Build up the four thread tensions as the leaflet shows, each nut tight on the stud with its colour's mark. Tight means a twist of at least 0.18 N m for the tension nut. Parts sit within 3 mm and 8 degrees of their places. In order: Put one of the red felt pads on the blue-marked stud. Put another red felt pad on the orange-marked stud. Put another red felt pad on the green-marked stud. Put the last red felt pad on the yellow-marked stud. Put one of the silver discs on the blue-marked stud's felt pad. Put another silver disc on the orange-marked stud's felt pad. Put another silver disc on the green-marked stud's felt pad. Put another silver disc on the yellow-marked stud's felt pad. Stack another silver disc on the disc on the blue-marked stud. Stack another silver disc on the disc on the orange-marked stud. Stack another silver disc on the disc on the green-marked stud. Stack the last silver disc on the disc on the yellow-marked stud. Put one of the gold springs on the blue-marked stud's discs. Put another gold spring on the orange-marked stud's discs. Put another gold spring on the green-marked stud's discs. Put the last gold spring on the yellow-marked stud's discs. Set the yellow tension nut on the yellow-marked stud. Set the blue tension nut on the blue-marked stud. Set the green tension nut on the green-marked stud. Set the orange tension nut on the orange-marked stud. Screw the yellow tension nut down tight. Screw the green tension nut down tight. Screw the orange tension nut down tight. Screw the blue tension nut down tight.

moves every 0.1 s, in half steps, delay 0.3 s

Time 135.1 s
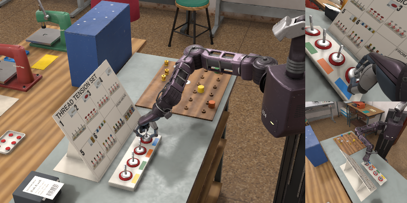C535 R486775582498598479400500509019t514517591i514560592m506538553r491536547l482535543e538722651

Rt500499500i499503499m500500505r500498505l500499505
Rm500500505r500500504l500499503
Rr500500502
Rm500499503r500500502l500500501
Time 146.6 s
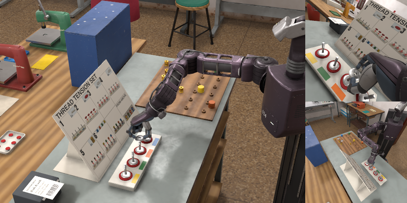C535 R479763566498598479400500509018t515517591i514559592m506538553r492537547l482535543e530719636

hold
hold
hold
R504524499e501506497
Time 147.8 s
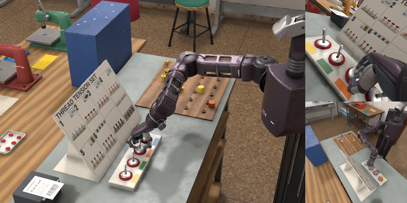C535 R479775565498598479400500509018t515517591i514559592m506538553r492537547l482535543e530722635

Rt499497499m500498506r500499503
Rm500499507r500498505l500498505
Rm500500505r500499503l500499503
Rm500501503r500498503l500500502
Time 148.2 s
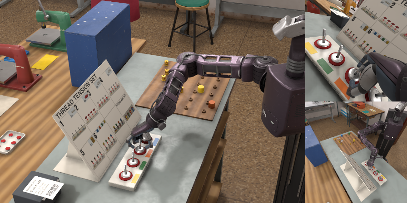C535 R479775566498598479400500509027t514511591i513566592m506537555r492535548l482534544e530722635

Rm500501502r500499503l500500501
Rr500500502l500500501
Rr500500502l500500501
R501494497l501500502
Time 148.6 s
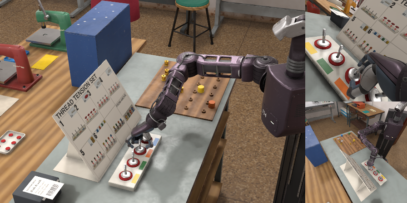C535 R479775566498598479400500509029t513511590i513568591m506537561r492533553l482533548e530722635

R501474497r500500501
R502448499
R504422505
R509412516500502500500
R518430549500506500500
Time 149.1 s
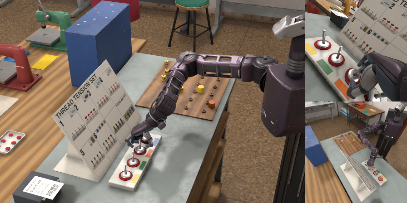C535 R479773565498598479400500509029t513511590i513568591m506537562r492533555l482533550e530721635

R527458582502510499500
R532482601502512499500
R533496603500512500500
R533502603499512498500
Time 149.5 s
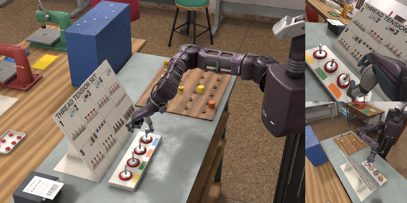C535 R481757570497598479401499511029t513511590i513568591m506537562r492533555l482533550e532714640

R533506603501514497500
R534508605502514499500
R533506603500514500500
R533506603500514500500
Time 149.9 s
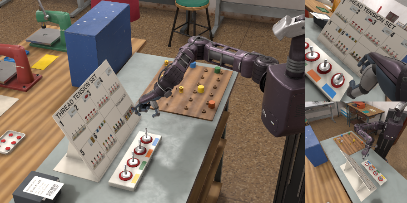C535 R487755592495598479402500520029t513511590i513568591m506537562r492533555l482533550e543714658

R533506603502516499500
R530506602502516499500
R530506602500516500500
R531506604500516500500
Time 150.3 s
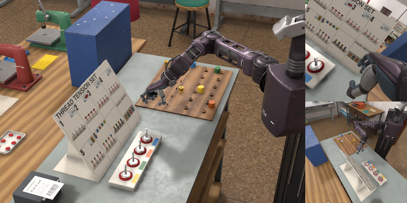C535 R494757615493598480405500530029t513511590i513568591m506537562r492533555l482533550e560715672

R533506603502516499500
R533506603502516499500
R530506602500516500500
R530506602500514500500
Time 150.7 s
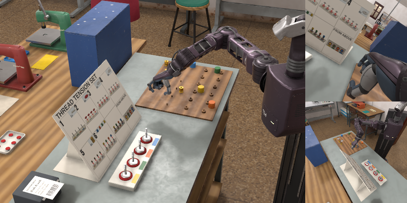C535 R501758640491598481409500542029t513511590i513568591m506537562r492533555l482533550e582714682

R530506602500514500500
R530506602502516499500
R530506602502516499500
R531506604500514500500
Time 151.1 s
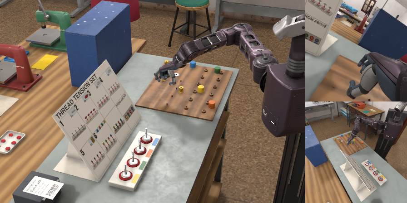C535 R507759660489598482414500551029t513511590i513568591m506537562r492533555l482533550e594713684

R531506604500514500500
R530508602500514500500
R530512600502514499500
R527518593502512499500
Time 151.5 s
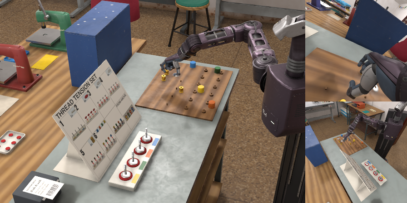C535 R514761683487598483420500560029t513511590i513568591m506537562r492533555l482533550e605710684

R523522579502510499500
R517528558
R512530534503504501500
R505518513
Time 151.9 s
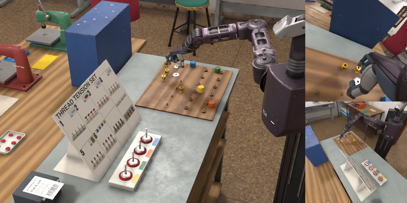C535 R520764704486598484426500567029t513511590i513568591m506537562r492533555l482533550e609709684

R501504502500502500500
hold
hold
hold
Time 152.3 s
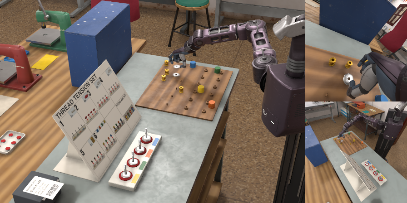C535 R523769714485598485428500570029t513511590i513568591m506537562r492533555l482533550e609710684

hold
R499500496
R498500494
R498500494
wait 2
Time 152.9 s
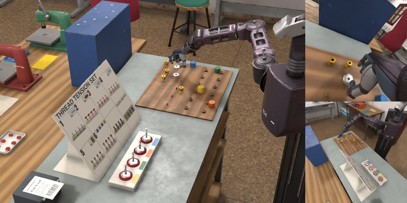C535 R522769713485598485429500570029t513511590i513568591m506537562r492533555l482533550e608710684

R499520498
R497542499
R499552498
R499548498
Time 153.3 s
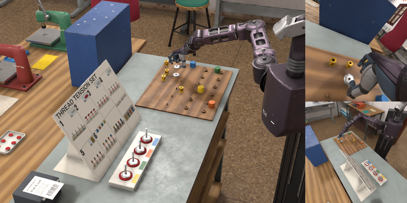C535 R522769713485598485429500570029t513511590i513568591m506537562r492533555l482533550e608710684

R501534497
R500520496
hold
R499502498
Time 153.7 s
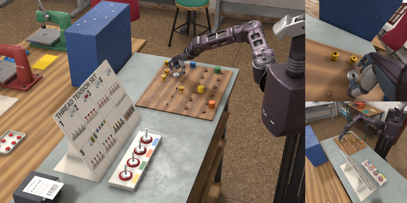C535 R522779713485598485429500570029t513511590i513568591m506537562r492533555l482533550e605711684

hold
Rt500505500i501495500
hold
Ri500495500
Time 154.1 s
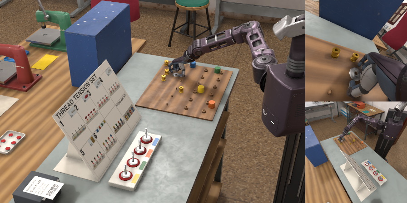C535 R522782713485598485429500570029t513511590i513568591m506537562r492533555l482533550e604712684

Rt500502500i500495500
Rt500502500i500495500
hold
Ri500497499l500500499
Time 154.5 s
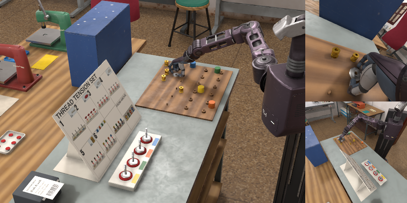C535 R522782713485598485429500570022t513515590i514563591m506537562r492533555l482533550e604712684

Rt500502499i500496498m500500498r500501498l500500498
R499496498t501504499i501495499r500500498
R499490498m500500497r500500498l500500498
R500480496t500505499i501494499r500500498
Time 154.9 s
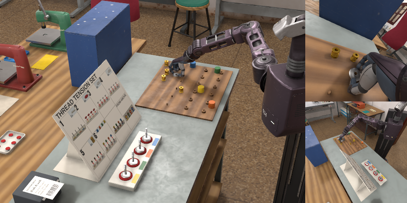C535 R522782713485598485429500570019t513517591i514559591m506537562r492533555l482533550e604712684

R500470496t500506498i501492497m500500498l500500498
R500464496t500507498i501491497m500500498r500501498
R499458498t500508497m500500498l500501498
R499466498m500500497r499500498
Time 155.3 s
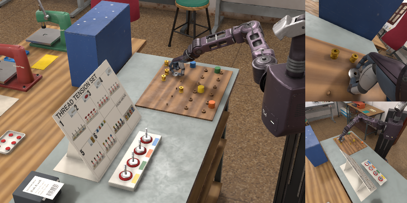C535 R522779713485598485429500570018t514517591i514559592m506537559r492534552l482533548e605711684

R499484496t500506498i502492497r499500498l500501498
R499496496m500500498r500500498
Ri501492497m500500498r500501498l500501498
hold
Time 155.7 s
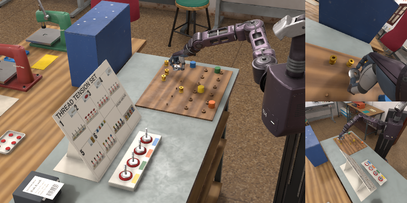C535 R522772713485598485429500570018t514518591i514559592m506537556r492534551l482534546e607710684

R498488490500498500500
R492470475
R484462450500496500500m500501499r500501499e506500500
R478466423500492500500
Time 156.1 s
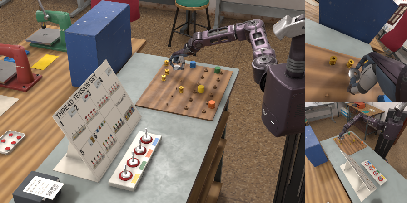C535 R522772713485598485429500570018t514517591i514559592m506537554r492535548l482535543e607710684

R472474403498490501500t500507497i502491496
R467484392498488501500t500508497i502490496
R467490390498488501500t500510496i502489495
R467494390498488501500t500511496i502487494
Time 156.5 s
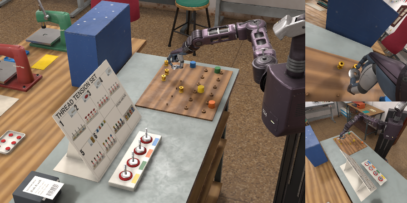C535 R519765701486598484426500567019t514517591i514559592m506538553r492536547l482535543e608709684

R467494390498488501500t500512496i502486494
R469494390496486501500t500514495i502485493e452516500
R469494390496486501500e450518499
R467494392498486501500
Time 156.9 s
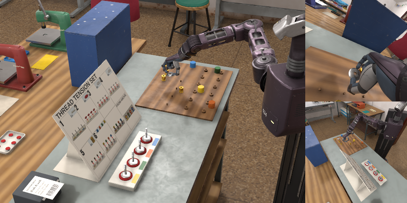C535 R512763681486598483421500561019t514518591i514559592m506538553r492536547l482535543e604709684

R467496392498486501500
R469496390496484501500
R469494390496484501500
R467494391498486501500
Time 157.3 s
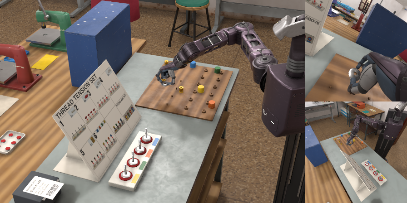C535 R506762658487597480415500553019t514517591i514559592m506538553r492536547l482535543e593712684

R469494390498486501500
R469494392496486501500t501512495i503486494
R469494392496486501500t500511496i502487495
R468494394498486501500t500512495i502486493
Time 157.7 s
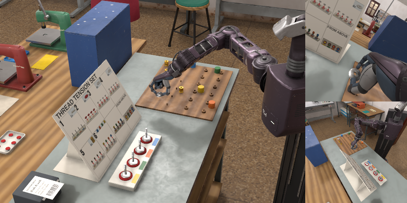C535 R499761635489597477410500544019t514517591i514559592m506538553r492536547l482535543e576715680

R467494392499484503500t500511496i502487494e423508447
R469494392497486503500t500507497i502491496e427502441
R469494392496486501500t500508497i502490496
R470494393498486501500t500510496i502489495
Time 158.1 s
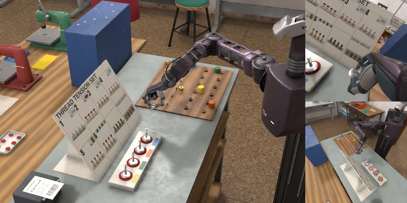C535 R491759610491596474406500533019t514517591i514559592m506538553r492536547l482535543e554719668

R470494393498486501500t500511496i502487494e438492426
R471492391498488501500t500512495i502486493e443486422
R472494393498488501500t501514495i502485493e447490418
R470498393496488501500e455500415
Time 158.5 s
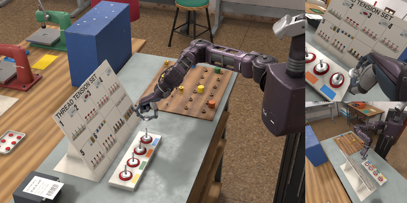C535 R485759590493596472403500524018t514518591i515559592m506538553r492536547l482535543e543720657

R470500398497490503500e460502412
R473504405499492503500
R480512424498492501500
R487518447498494501500
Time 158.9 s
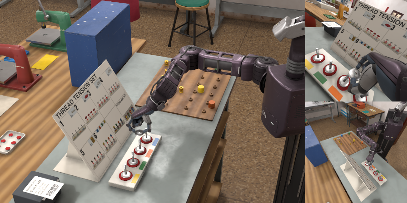C535 R478758566496595470401501515018t513517591i514559592m506538553r492536547l482535543e531718639

R494520470
Rt500512495i502487494
Rt500508497i502491496
Rt500506498i502492497
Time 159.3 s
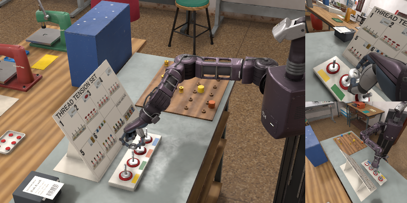C535 R473761550498595469400501509018t513517592i514559592m506538553r492536547l482535543e526719624

R502500499
R502500499492500501500t500506497
R503502501479500502500
R504504505477500503500
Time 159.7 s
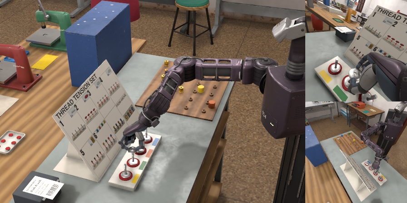C535 R473762549497595469400500509018t513517592i515559592m506538553r492536547l482535543e526720623

R503504503
R502506499
R502508495
R503508497
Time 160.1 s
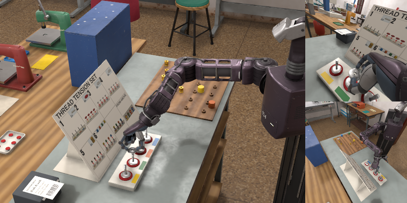C535 R473763549496590457400500509018t513518591i515559593m506538553r492536547l482535543e527724627

R502504499
hold
hold
hold
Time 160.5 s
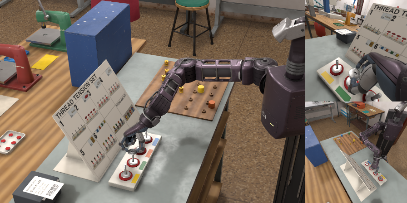C535 R473764549496590457400500509018t513518591i515559593m506538553r492536547l482535543e527724627

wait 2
R504498500
hold
R504498500
hold
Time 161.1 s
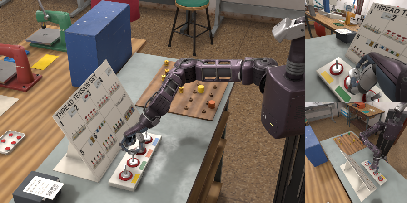C535 R473765549496590457400500509018t513518591i515559593m506538553r492536547l482535543e527724627

hold
R504506499513500499500
R503516497525500498500e491484467
R502522495532500498500
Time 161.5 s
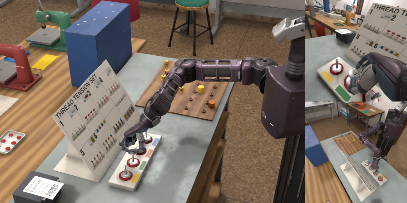C535 R473764549496590457400500509018t513518591i515559593m506538553r492536547l482535543e528724627

R502522495532500498500t501507498i501490496
R503524497t501506498i500491496
R502528499506500500500
R502526499
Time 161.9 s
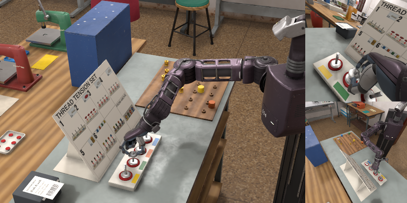C535 R473769549498597476400500509018t514518591i515559593m506538553r492536547l482535543e526722620

R502520499t500504499i501494498
R504510499t499502499i500498499
R504502499t500499500i500501500
Rt500496500i500504500
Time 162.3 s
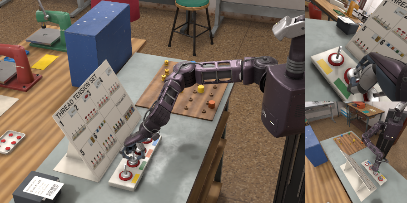C535 R473774549498598479400500509018t515518591i514559592m506538553r492536547l482535543e526724618

Rt499494501i499505500
Rt498494500i499508500m500499504r500500501l500498502
Ri499505499m500498506r500498505l500499502
Rt499499499i500503499m500498506r500499504l500499504
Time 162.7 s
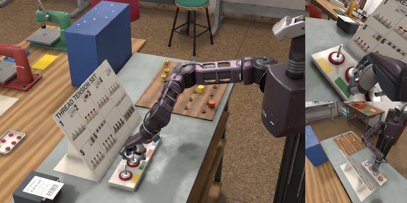C535 R474775549498598479400500509024t515514591i514563592m506538553r492536547l482535543e526725618

Rm500500505
Rm500501504r500500502
Rl500500501
Rr500500502l500500501
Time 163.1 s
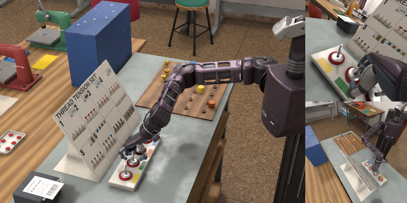C535 R474775549498598479400500509028t513511591i513568592m506536559r492535551l482534546e526725618

Rr500500502l500500501
R501494497l500500501
R501474497
R502446499r500499501l501499502
R505420507e497444508
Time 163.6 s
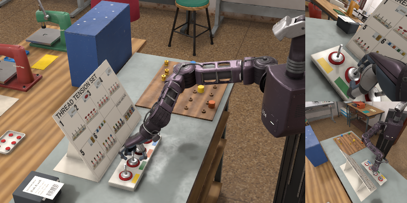C535 R473775549498598479400500509029t513511591i513568591m506537562r492534554l481534548e526725618

R508410520502502499500l501500501
R516430552502506499500
R525458585500508500500
R531480604500510500500
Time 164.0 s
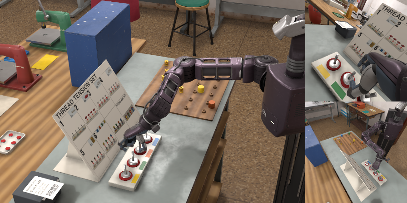C535 R474762550498598479400500509029t513511591i513568591m506537562r492534555l482533550e525719619

R533492608500510500500
R532500606500510500500
R532502606501512497500
R533504608501512497500
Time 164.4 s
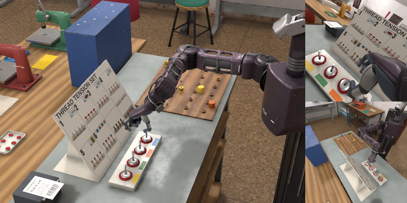C535 R479754568496598479401499515029t513511591i513568591m506537562r492534555l482533550e529713634

R533504608502512499500
R533504608500512500500
R532502606500514500500
R532502606502514499500
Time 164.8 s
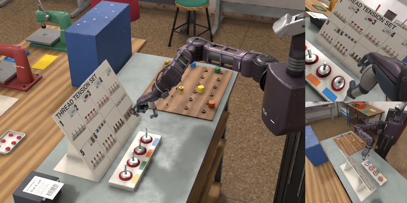C535 R485755591495598480403500523029t513511591i513568591m506537562r492534555l482533550e540714653

R532504606502514499500
R530504607500514500500
R531502604499512498500
R532504606501512497500
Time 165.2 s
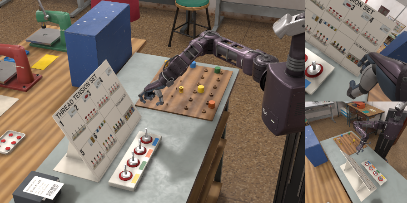C535 R492756615493598480406500533029t513511591i513568591m506537562r492534555l482533550e555714669

R531502608502514499500e584512533
R530502607500514500500
R529502605500514500500
R529502605502514499500
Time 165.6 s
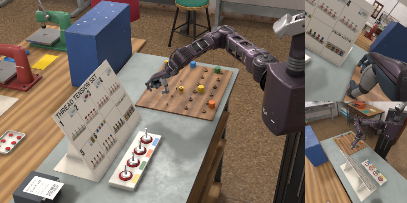C535 R498757638492598481409500542029t513511591i513568591m506537562r492534555l482533550e574713679

R531504604502514499500
R532504606500514500500
R530502607501514502500
R530502607502514499500
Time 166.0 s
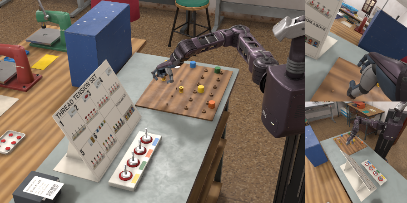C535 R504757661490598482414500551029t513511591i513568591m506537562r492534555l482533550e590715683

R529504605502512499500
R529504605500512500500
R529504605500514500500
R529502605502514499500
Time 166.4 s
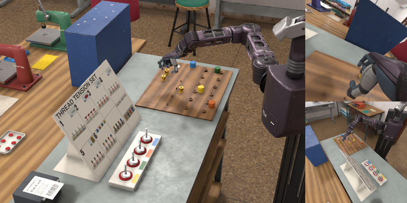C535 R511758684488598483419500559029t513511591i513568591m506537562r492534555l482533550e602714684

R529504605503512501500
R529508605501510502500
R528514603500510500500
R525522594502510499500
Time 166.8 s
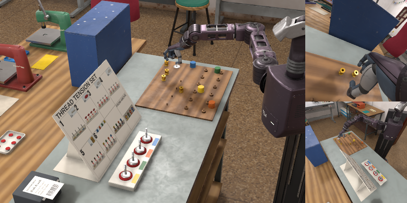C535 R517759707487598484425501566029t513511591i513568591m506537562r492534555l482533550e607713684

R521532580502510499500
R514536550
R509536527
R504522509
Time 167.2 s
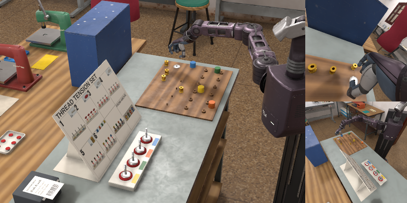C535 R523763729485598485430500571029t513511591i513568591m506537562r492534555l482533550e605714684

R501506502502502499500
R499500496
hold
R499502496
